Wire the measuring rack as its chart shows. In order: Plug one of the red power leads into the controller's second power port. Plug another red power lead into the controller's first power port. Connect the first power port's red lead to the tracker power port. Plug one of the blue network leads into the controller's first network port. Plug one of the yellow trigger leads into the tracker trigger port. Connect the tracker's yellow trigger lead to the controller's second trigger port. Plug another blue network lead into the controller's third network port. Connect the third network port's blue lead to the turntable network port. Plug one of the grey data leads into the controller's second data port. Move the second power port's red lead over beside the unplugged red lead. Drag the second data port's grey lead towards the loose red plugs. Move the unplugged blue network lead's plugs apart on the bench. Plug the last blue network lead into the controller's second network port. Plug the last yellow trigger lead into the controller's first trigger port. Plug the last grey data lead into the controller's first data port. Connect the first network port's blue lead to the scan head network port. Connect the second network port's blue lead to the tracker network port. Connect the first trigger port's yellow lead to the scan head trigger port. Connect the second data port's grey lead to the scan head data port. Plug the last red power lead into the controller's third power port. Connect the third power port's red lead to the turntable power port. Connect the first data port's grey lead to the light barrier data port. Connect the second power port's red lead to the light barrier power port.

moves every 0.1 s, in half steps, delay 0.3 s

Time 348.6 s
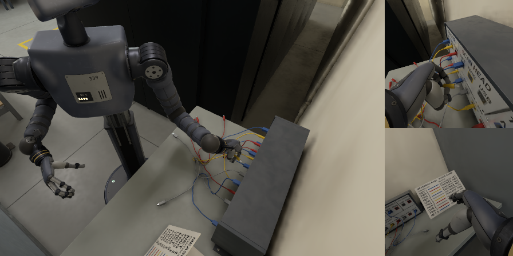C550 R396683338589546498508480402096t515488623i521606624m504606625r487607622l472604602e333672440 L556702375540588476449500414000t510465606i519447607m507454562r490456556l478458551e484688428

hold
hold
L508500497500490500500
L514502495500478500500
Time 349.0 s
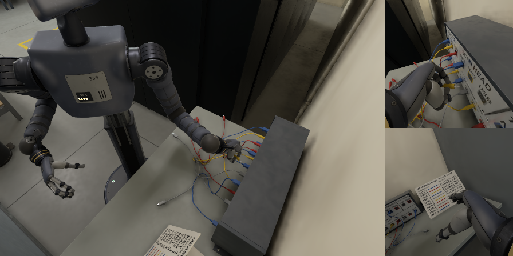C550 R396683338589546498508480402096t515488623i521606624m504606625r487607622l472604602e333672440 L556702375540588476449500414000t510465606i519447607m507454562r490456556l478458551e484688428

L518504491500470500500
L520504490500466500500e505502434
L518504491500470500500e497502435
L512504493500480500500e496500451
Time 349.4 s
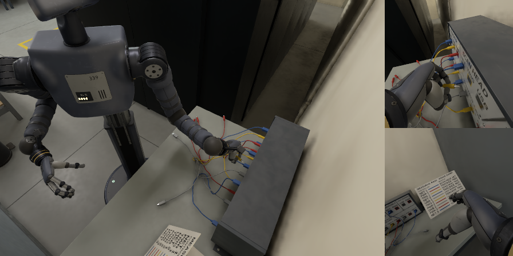C550 R396683338589546498508480402096t515488623i521606624m504606625r487607622l472604602e333672440 L558702374543588481459500409000t510465606i519447607m507454562r490456556l478458551e485688424

L506500498500488500500
L503500500500494500500
hold
hold
